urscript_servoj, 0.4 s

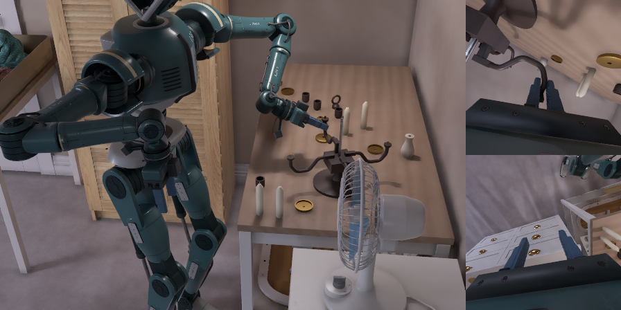R joints 79 95 -74 130 -88 89 -161, 316 -376 1071, 9 2 -100, -29 96 -1, 60. L joints 71 60 -119 126 -9 -89 138, 447 323 948, 81 40 -43, -53 81 -26, 13. Torso joints 478. Base. Camera 1048 -1286 1940, -43 72 -54, 87 49 -3
servoj([1.3813, 1.6560, -1.2936, 2.2767, -1.5349, 1.5468, -2.8115]) # right
rq_move(115) # right
servoj([1.2454, 1.0497, -2.0733, 2.1932, -0.1599, -1.5587, 2.4067]) # left
rq_move(224) # left
set_torso([0.478])
set_base([0.000, 0.000, 0.0000])

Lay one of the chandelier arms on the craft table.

servoj([1.3812, 1.6571, -1.2939, 2.2768, -1.5349, 1.5461, -2.8123]) # right
servoj([1.2644, 1.0755, -2.0573, 2.2326, -0.1465, -1.5587, 2.3825]) # left
rq_move(239) # left
set_base([0.000, 0.000, 0.0003])
